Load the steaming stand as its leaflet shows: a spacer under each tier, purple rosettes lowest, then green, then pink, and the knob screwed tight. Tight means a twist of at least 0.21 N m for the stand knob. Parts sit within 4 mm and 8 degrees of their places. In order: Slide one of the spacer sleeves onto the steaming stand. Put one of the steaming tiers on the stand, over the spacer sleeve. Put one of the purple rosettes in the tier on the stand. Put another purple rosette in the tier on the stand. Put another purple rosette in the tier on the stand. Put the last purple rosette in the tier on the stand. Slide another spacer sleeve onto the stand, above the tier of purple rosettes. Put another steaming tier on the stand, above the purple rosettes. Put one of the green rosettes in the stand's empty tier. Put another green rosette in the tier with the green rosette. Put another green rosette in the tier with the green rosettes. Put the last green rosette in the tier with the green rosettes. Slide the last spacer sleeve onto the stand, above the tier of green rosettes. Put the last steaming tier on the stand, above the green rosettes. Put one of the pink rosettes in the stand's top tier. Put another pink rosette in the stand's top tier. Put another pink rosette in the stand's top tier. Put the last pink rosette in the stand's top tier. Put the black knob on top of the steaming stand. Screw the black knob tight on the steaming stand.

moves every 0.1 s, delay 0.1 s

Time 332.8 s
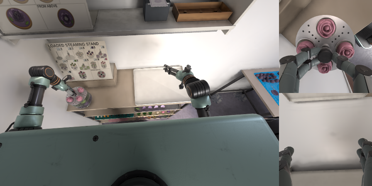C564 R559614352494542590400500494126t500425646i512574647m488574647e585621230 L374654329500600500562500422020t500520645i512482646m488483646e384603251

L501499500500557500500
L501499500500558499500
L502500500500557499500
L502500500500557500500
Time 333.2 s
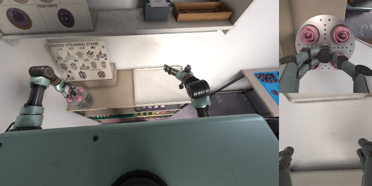C564 R559614353494542590400500494126t500425646i512574647m488574647e585621230 L374654329500600500486500401020t500520645i512482646m488483646e384603251

L502500500501558500500
L502500500500558500500
L502500500500557500500
L503500499500558500500
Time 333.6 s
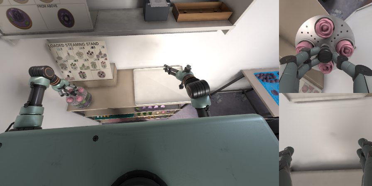C564 R559614352494542590400500494126t500425646i512574647m488574647e585621230 L374654329500600500419500442020t500520645i512482646m488483646e384603251

L502500499500558500500
L502500499500558500500
L502500499500557500500
L502500499500558500500
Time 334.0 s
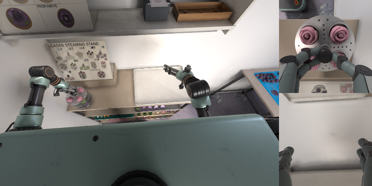C564 R559614352494542590400500494126t500425646i512574647m488574647e585621230 L374654329500600500402500520020t500520645i512482646m488483646e384603250

L502500498500557500500
L502500498500556500500
L502500498500546500500
L501500498500535500500
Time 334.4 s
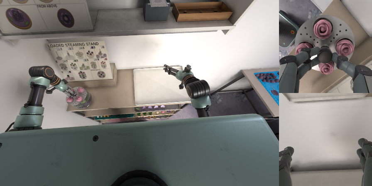C564 R559614352494542590400500494126t500425646i512574647m488574647e585621230 L374654329500600500442500581020t500520645i512482646m488483646e384603250

L501500498500530500500
L501500498500527500500
L501500498500518500500
hold
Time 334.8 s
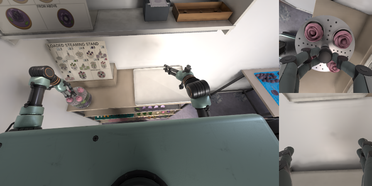C564 R559614352494542590400500494126t500425646i512574647m488574647e585621230 L374655329500600500475500597020t500520645i512482646m488483646e384603250

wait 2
Lt500488496i500510497m500508498
Lt500499500i500501500m500501500
Lt500501500i500499500m500499500
Lt500502500i500497500m500497500
Lt500503500i500496500m500496500
Lt500506500i500492500m500492500
